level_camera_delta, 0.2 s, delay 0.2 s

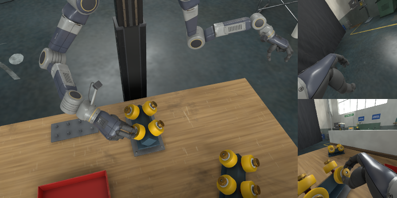R -68 745 484, 69 71 18, 50 -29 -81, 21, tips 15 28 124, 24 64 125, 6 65 125, -10 42 57, -22 41 52. L 666 789 946, 20 97 -14, -94 23 26, 62, tips 15 -8 124, 24 -85 125, 6 -85 125, -10 -40 67, -21 -39 59. Base. Camera 870, 0 76 65, 100 0 0

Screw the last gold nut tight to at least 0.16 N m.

R500499500543544512485t502516496i498490497m500490496r500501499l500501499 L500500500500500500501t500500500i500501500m500500500r500500500l500500500 B500500500
